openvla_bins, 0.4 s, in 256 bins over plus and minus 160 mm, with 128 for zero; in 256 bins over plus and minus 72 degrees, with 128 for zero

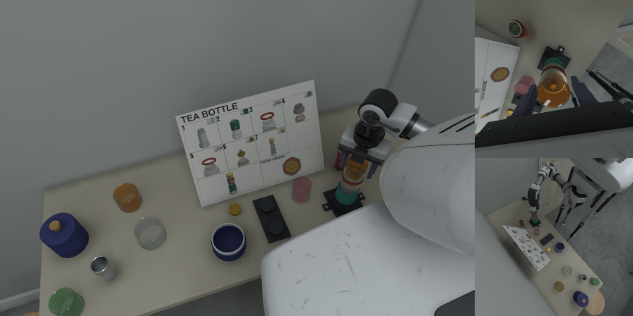R 317 27 929, 6 61 79, 84 39 -37, 65. Base. Camera 951, -6 -61 -79

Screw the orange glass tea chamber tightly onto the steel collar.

128 128 128 128 129 129 100 128 128 128
